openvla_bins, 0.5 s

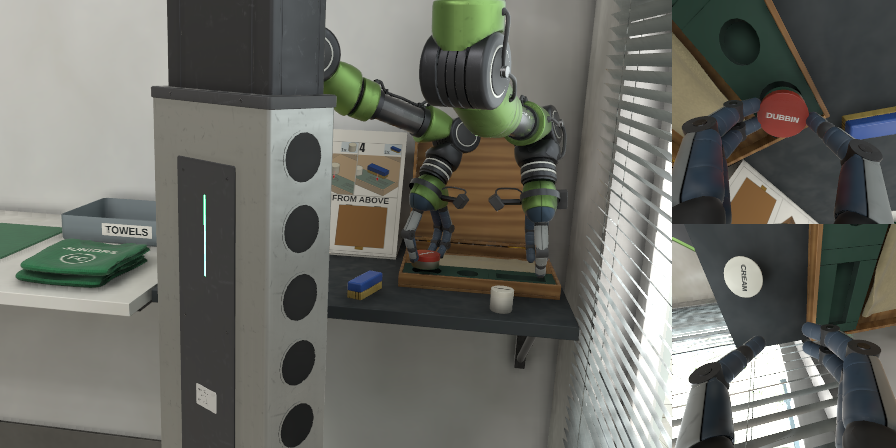R 361 66 1269, 10 92 38, 17 -39 91, 40, tips 0 -30 145, 12 28 146, -12 28 147. L 177 55 1407, -4 97 23, -73 13 -67, 47, tips 0 32 145, 12 -33 146, -12 -32 147. Base. Camera 429, 3 -97 -23

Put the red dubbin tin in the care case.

128 128 128 128 128 128 83 128 128 128 128 128 128 128 128 128 130 132 129 128 128 128 66 128 128 128 128 128 128 128 128 128 128 128 128
